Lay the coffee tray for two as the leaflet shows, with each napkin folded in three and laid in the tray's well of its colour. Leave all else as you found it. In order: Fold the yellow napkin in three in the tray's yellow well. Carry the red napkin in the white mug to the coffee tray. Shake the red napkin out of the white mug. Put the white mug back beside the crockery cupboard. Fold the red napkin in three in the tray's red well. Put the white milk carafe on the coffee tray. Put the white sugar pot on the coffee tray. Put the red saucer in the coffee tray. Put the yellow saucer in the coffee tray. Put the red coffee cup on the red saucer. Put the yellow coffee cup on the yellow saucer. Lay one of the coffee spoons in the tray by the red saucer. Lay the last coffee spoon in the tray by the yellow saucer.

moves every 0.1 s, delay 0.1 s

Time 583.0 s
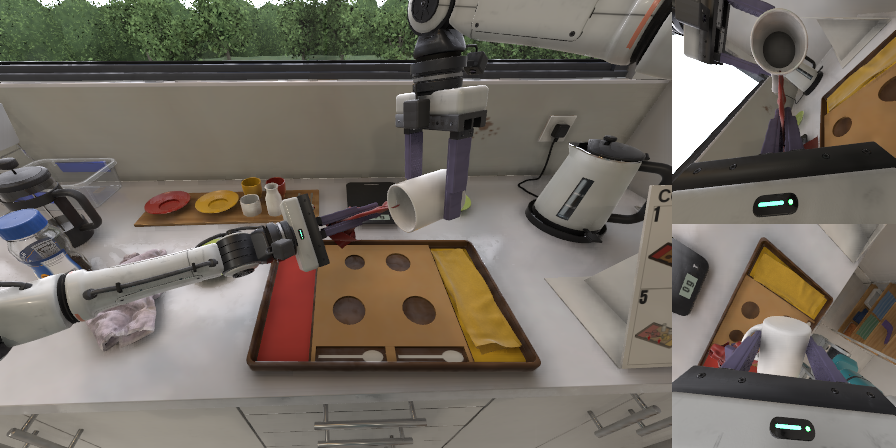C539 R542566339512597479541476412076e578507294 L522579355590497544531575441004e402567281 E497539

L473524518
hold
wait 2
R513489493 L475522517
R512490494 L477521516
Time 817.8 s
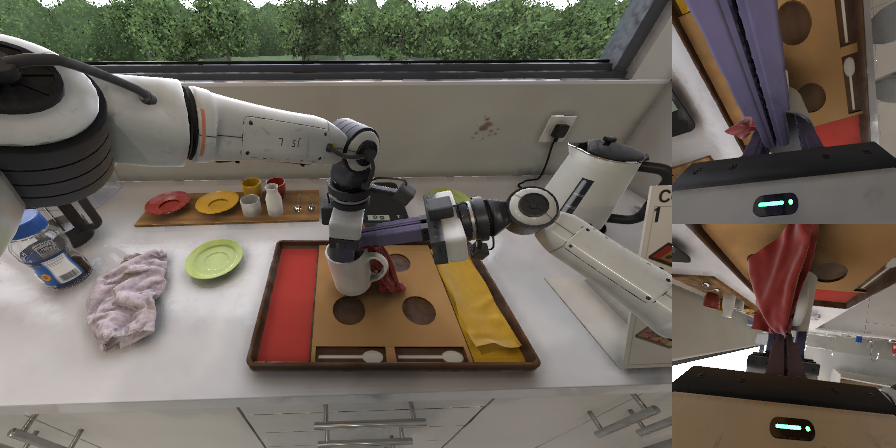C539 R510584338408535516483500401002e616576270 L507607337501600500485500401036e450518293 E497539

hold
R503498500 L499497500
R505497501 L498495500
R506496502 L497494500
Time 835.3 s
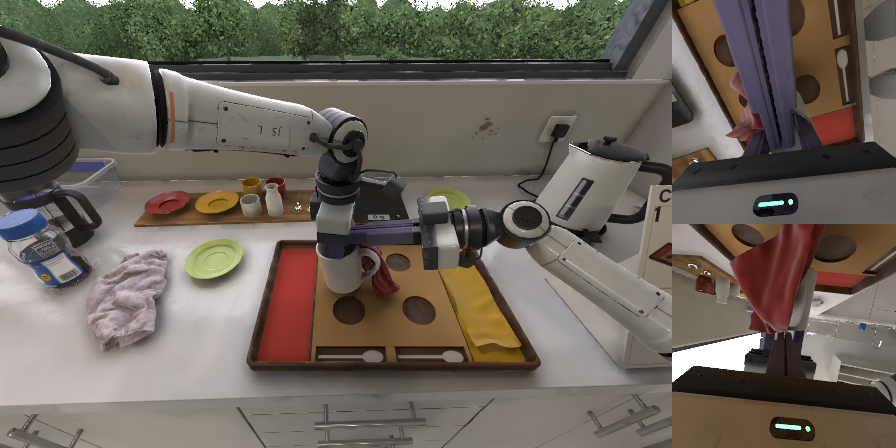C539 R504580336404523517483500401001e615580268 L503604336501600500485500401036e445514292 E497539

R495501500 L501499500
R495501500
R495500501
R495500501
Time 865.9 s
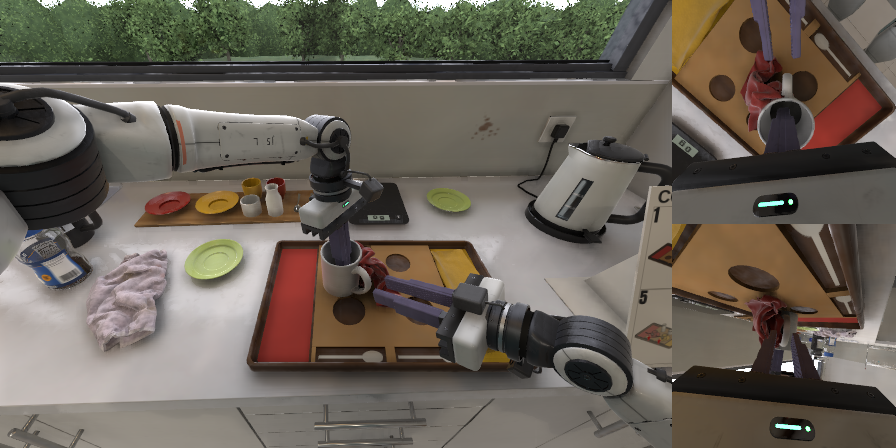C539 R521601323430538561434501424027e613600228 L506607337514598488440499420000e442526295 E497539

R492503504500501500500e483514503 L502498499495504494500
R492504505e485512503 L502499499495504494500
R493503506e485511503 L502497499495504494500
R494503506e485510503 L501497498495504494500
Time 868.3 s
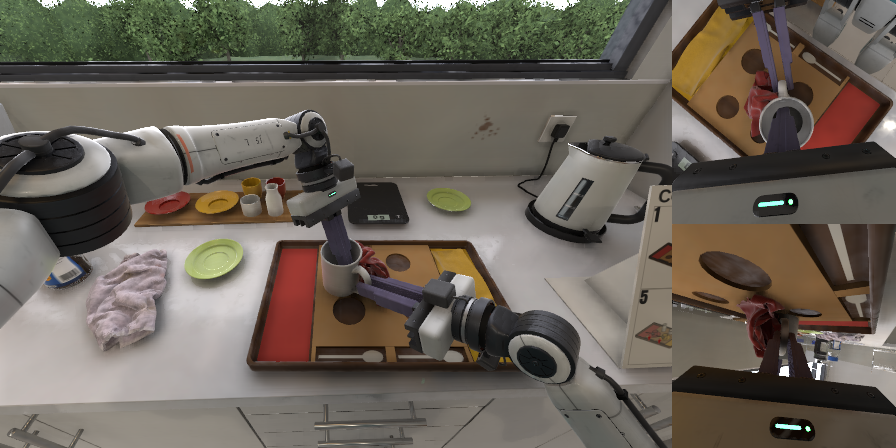C539 R514604327431538562433501425014e599610230 L508604336529591471430499428000e443533296 E497539

L502500497
L502500498
hold
L501500499
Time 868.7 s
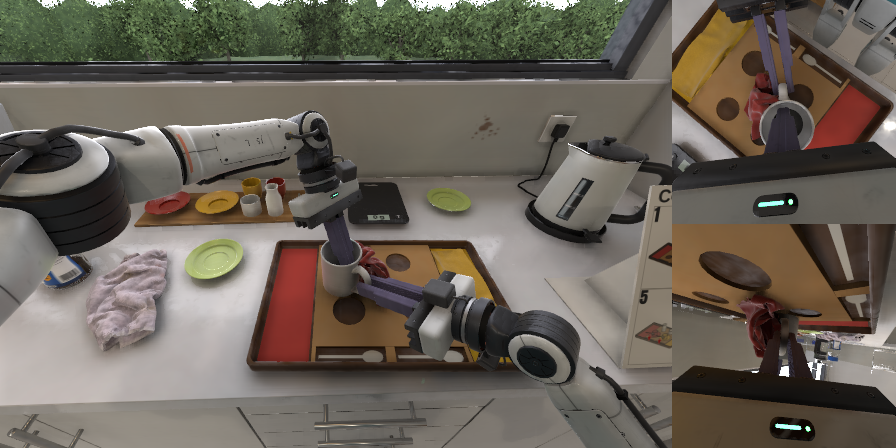C539 R514604327431538562433501425014e599610230 L509604335529591471431499428000e443533296 E497539

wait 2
L501500499
L502500498
hold
L502500497
hold
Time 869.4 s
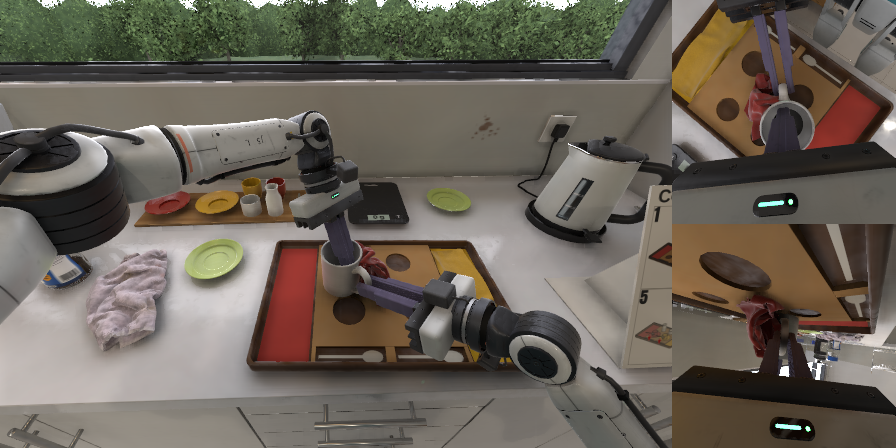C539 R514604327431538562433501425014e599610230 L509604335528592472431499428000e442533296 E497539

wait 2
L503500497
L504500497
L504500496
L505500496
hold
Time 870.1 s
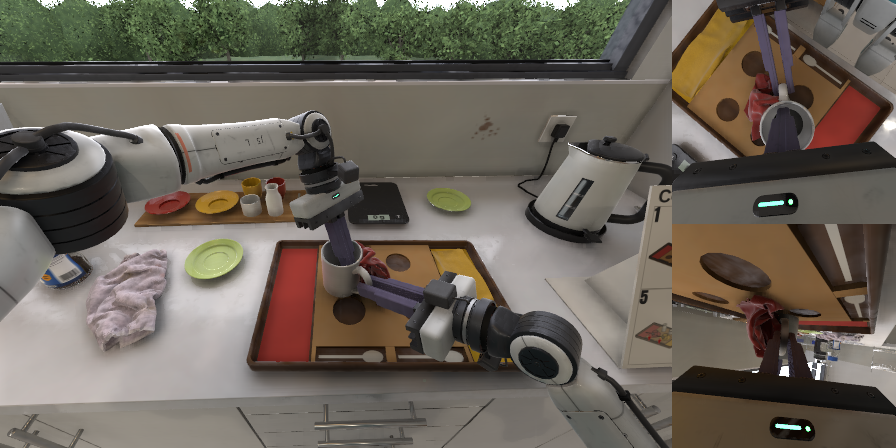C539 R515604327431538562433501425014e599610230 L509604334528592472431499428000e442532296 E497539

hold
L504499496
L504497496
L504495496
L505494496
L505493497
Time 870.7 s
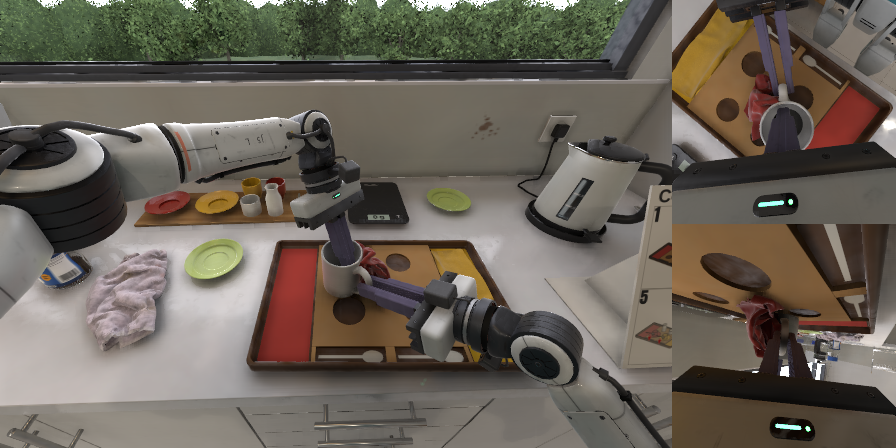C539 R515603327431539562433501425014e599610230 L509603334528592472431499428000e442532296 E497539

L505493497
hold
hold
hold
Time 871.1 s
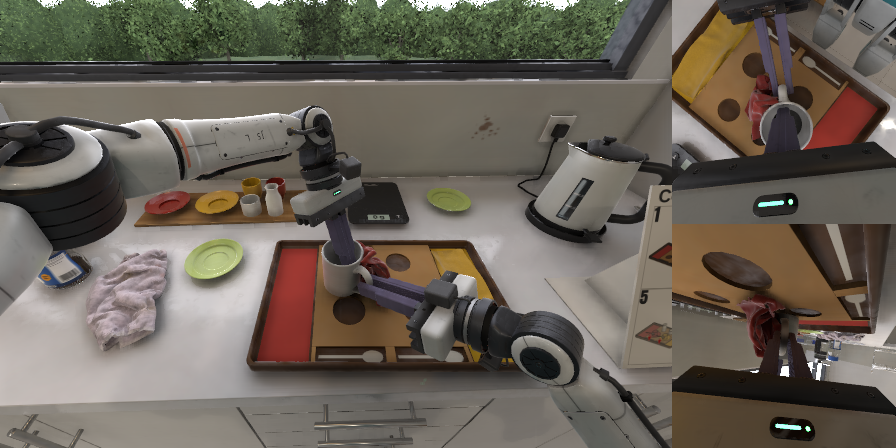C539 R515603327432538562433501426014e599610230 L509602334527592472431499428000e443531296 E497539

hold
L504496497
L504494497
L505493497
L505493497
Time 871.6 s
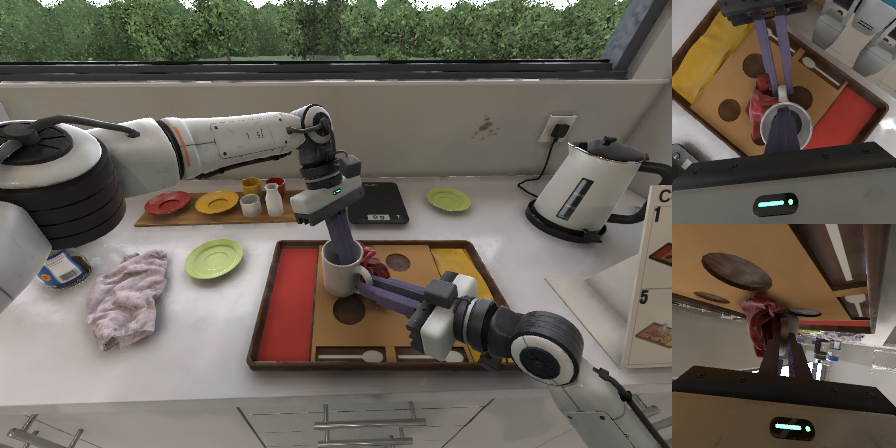C539 R515603327431538562433501426014e599610230 L509601334527592472431499428000e443531296 E497539

L505493497
L505493497
hold
hold
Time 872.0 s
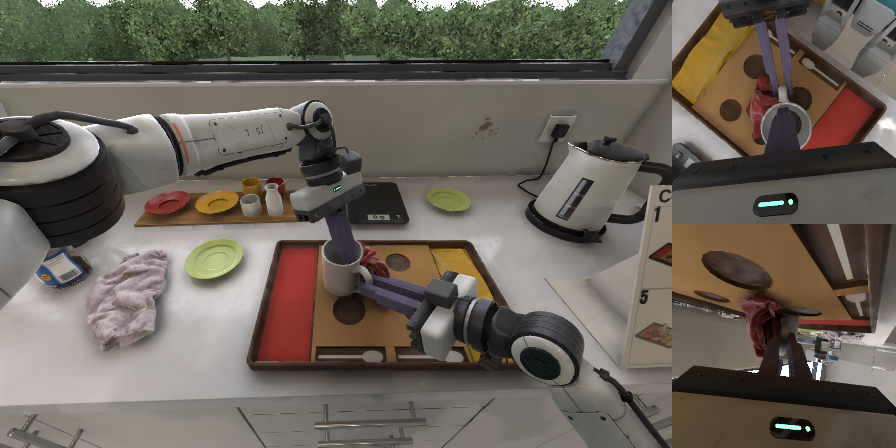C539 R515603327431538562433501426014e599610230 L509600334527592472431499428000e443530296 E497539

hold
hold
L504495497
L504494497
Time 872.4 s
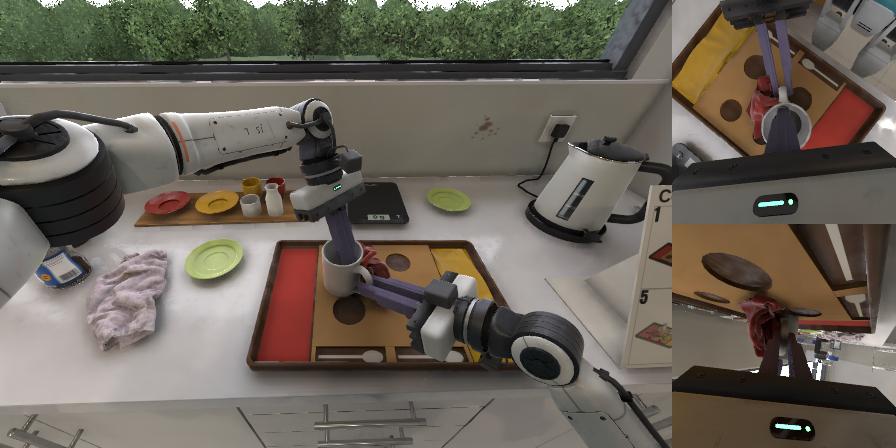C539 R515603327431538562433501426014e599610230 L509599334527592472431499428000e443530296 E497539

L504494497
L505494497
L505493497
L505493497
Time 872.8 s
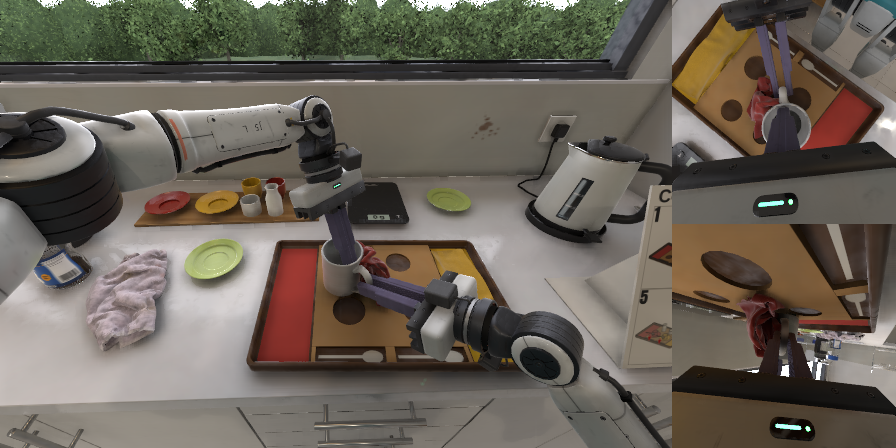C539 R515603327431537562433501426014e599610230 L509598334527592472431499428000e443529296 E497539

hold
L505495498
hold
hold
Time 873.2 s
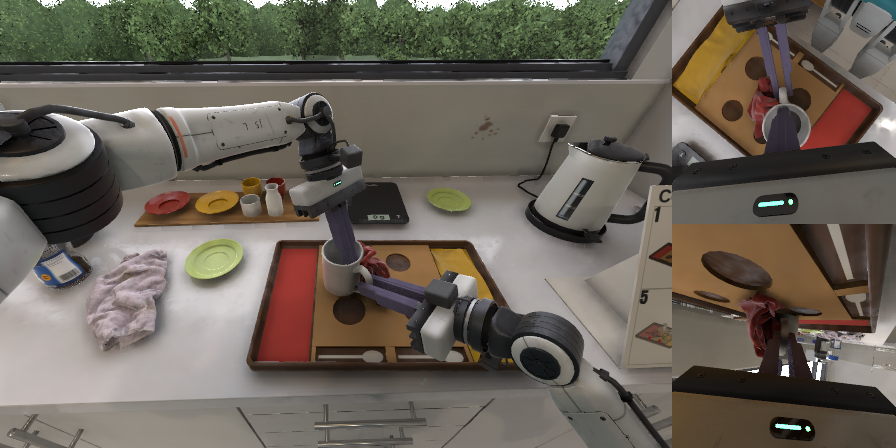C539 R515603327431538562433501426014e599610230 L509597334527592472431499428000e443529296 E497539

hold
L504496497
L504495497
hold
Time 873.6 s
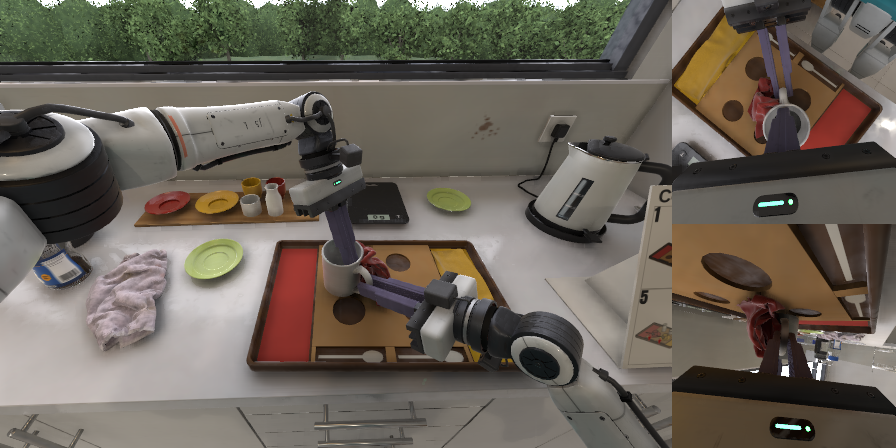C539 R515603327431538562433501426014e599610230 L509597334527592472431499428000e443529296 E497539

L504495498
hold
hold
L504497497
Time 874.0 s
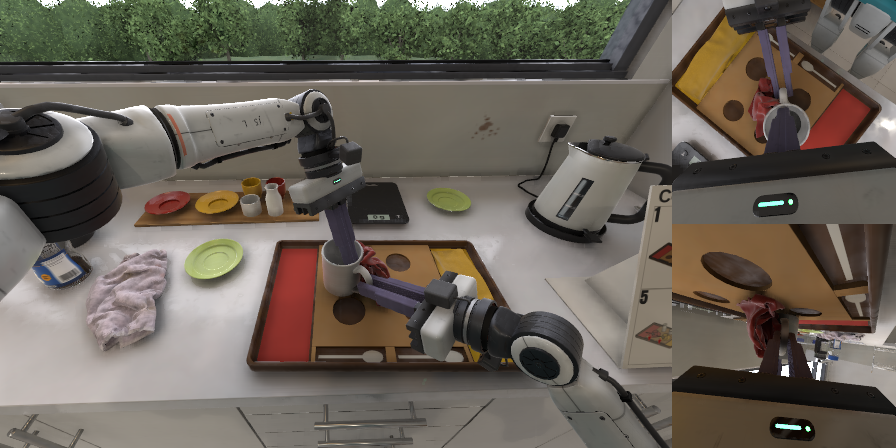C539 R515603327431538562433501426014e599610230 L509596334528592472431499428000e443529296 E497539

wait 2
L504497497
L504496497
L504495498
hold
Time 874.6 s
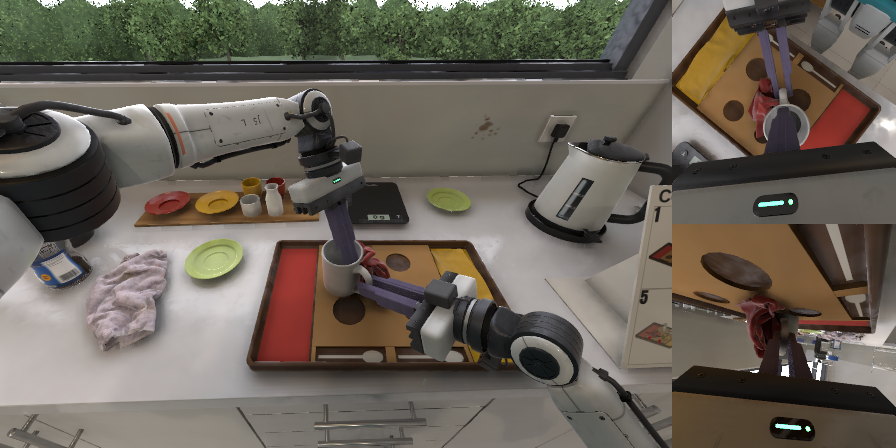C539 R515603327431538562433501426014e599610230 L509596334527592472431499428000e443528296 E497539

L504496498
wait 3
L504496498
L504495498
hold
L504495498
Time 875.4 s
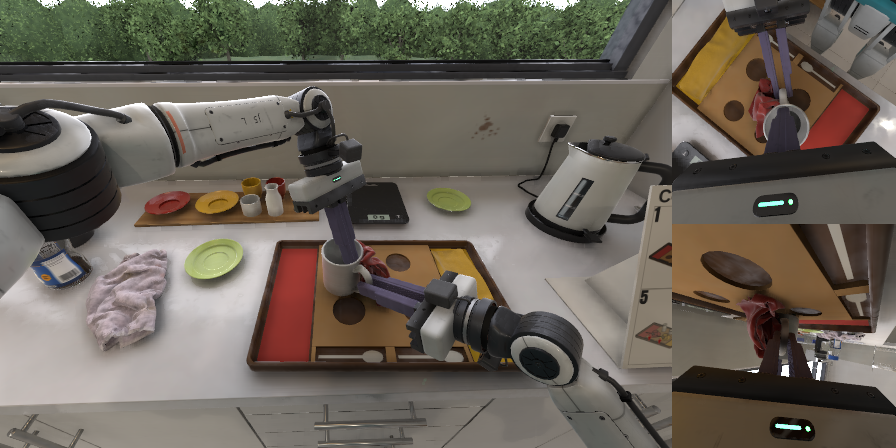C539 R515603327431537562433501426014e599610230 L509595334527592472431499428000e443528296 E497539

L504495498
hold
hold
L505495498
L505494498
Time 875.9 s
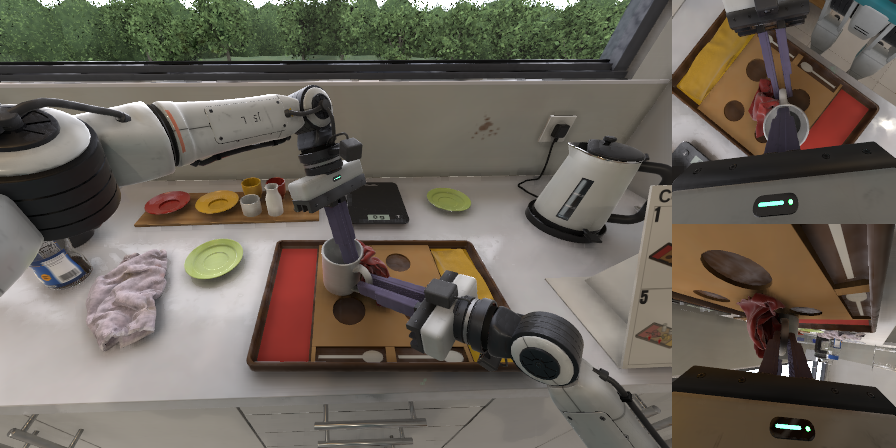C539 R515603327431537562433501426014e599610229 L509595334527592472431499428000e443528296 E497539

L504493498
hold
hold
L505495498
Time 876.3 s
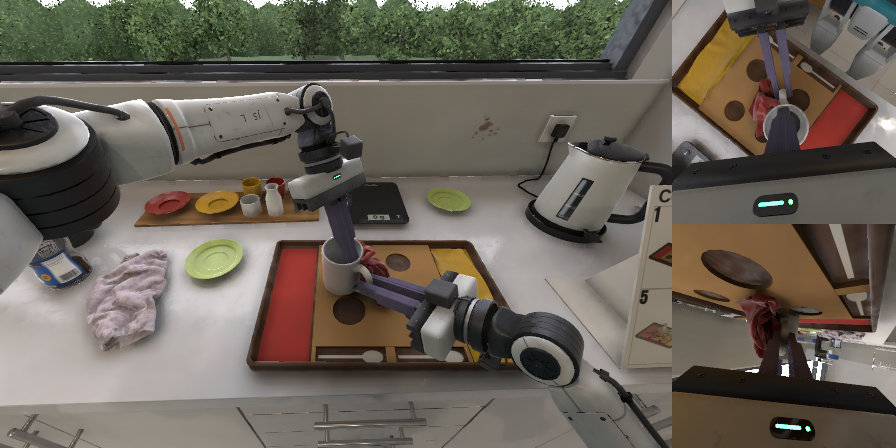C539 R515603327431537563433501426014e599610229 L509594334527592472431498428000e443528296 E497539

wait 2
L505495497
L506495496
L507494496
L508494495
hold
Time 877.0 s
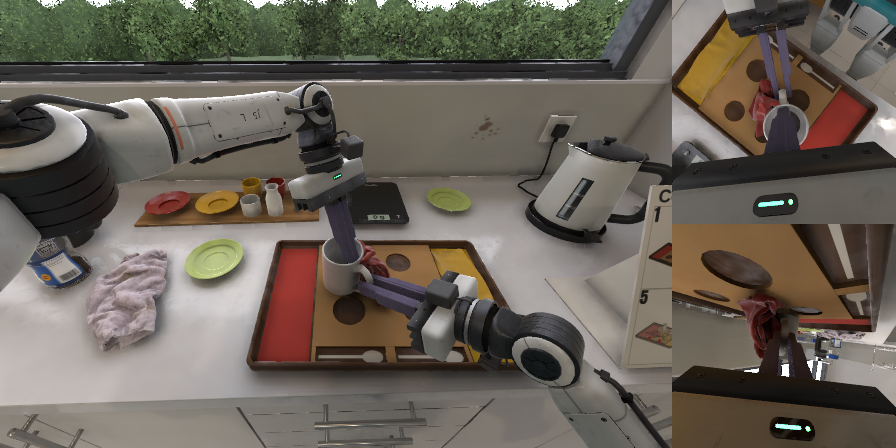C539 R515602327431537563433501426014e599610229 L509594334527592472431498428000e443527295 E497539

hold
hold
L507494496
L507492496
